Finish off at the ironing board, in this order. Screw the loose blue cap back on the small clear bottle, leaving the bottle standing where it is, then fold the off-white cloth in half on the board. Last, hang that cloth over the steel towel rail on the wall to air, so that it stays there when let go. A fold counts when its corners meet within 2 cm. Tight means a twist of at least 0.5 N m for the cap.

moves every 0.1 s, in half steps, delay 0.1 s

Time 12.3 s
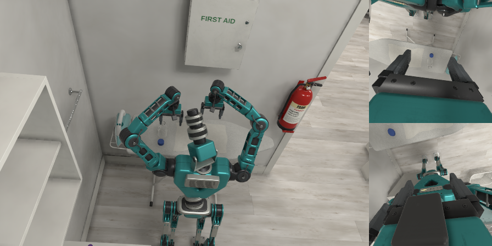C549 R560793517500600500600500498094e620773492 L505793500501600500400501502094e456774457

hold
R500506500 L500506500
R500518500e500518500 L500518500e500518500
R500534500e498536499 L500534500e502536501
R500546500e500544500 L500544500e500544500
R500552500e505544503 L500552500e496544500
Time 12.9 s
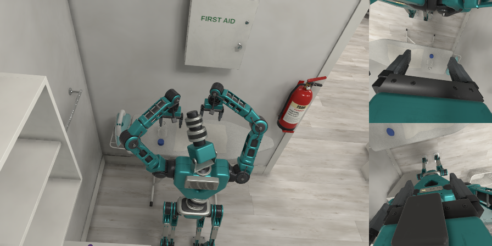C549 R560798517500600500600500498094e621777492 L505799500501600500400501502094e456778457

R500548500e504542502 L500548500e496542498
R500538500e500540500 L500540500e500540500
R500536500e498540499 L500538500e500540500
R500536500e498540499 L500536500e502540501
R500526500e493534496 L500524500e506534501
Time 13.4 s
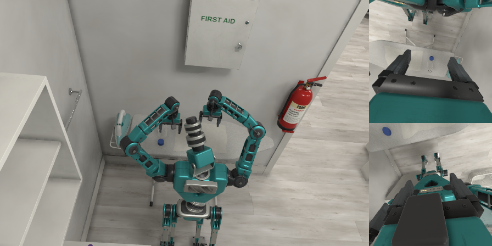C549 R560811517500600500600500497094e621788492 L505811500501600501400501502094e456790457

hold
hold
hold
hold
hold
hold
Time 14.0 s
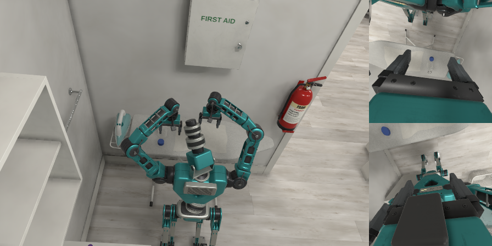C549 R560813517500600500600500498094e620793492 L505813500501600500400501502094e456794457

L497500501500496500500
L489500503503490499500
L480500508505484496500
L470502509505476494500
L460502513506468492500
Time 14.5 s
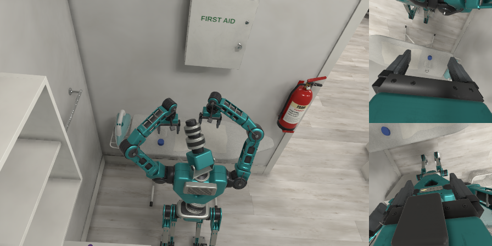C549 R560813517500600500600500497094e620793492 L502813501503600503400503493094e455795456

L451504515509460491500
L443506518509452487500
L436510519508446484500
L429516520506442483500e454544481
L424522521506438480500e450550483
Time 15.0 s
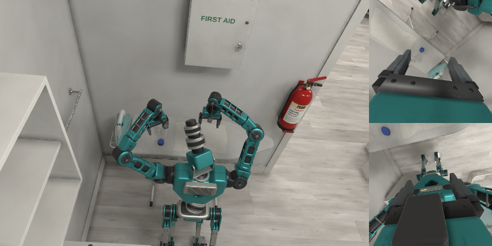C549 R560813517500600500600500497094e620793492 L486815506511598513414516451094e446802450

L420530524505434478500e450556483
L419538526501432476500e451562486
L422548529499430472500e453568491
L426558534495428470500e454574498
L435566538491430469500e456578507
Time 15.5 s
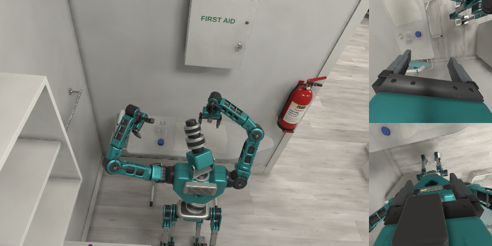C549 R560813517500600500600500497094e620793492 L464826513523594526468532411094e432819447

L446574544489432469500e460580516
L461582550486434470500e466582527
L478584556484438469500e470584536
L493586562482442470500e476580546
L510584564478444473500e483574559
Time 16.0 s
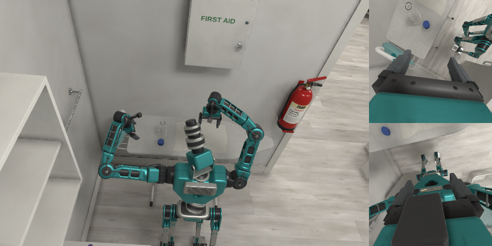C549 R560813517500600500600500498094e620793492 L453847527533589531535519408094e421842453

L527580566476446476500e491568565
L538572565475450478500e498562569
Re502500501 L546566560473452482500e505552573
L550560555472454485500e511540575
L553554550470454489500e517530576
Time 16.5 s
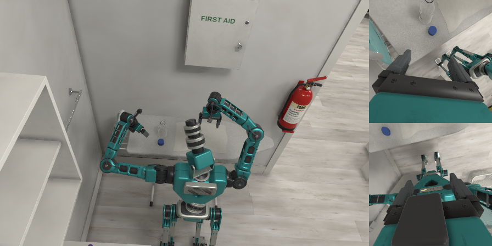C549 R560813517500600500600500497094e620793492 L463868545538589527575487436094e420860471

L551552545468454492500e520520571
L550546539468456497500e523516568
L547542536468456501500e528514568
L545538530470456505500e529506562
L541534526475458509500e531498559
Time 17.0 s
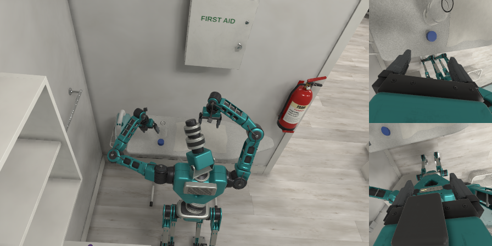C549 R560813517500600500600500498094e620793492 L477882556532594513594471480094e426866492

L535530523477460513500e531494554
L535526520479462514500e531492550
L531520518484464514500e532496546
L528516516490466515500e531492541
R500500500 L523516512492470516500e527488534
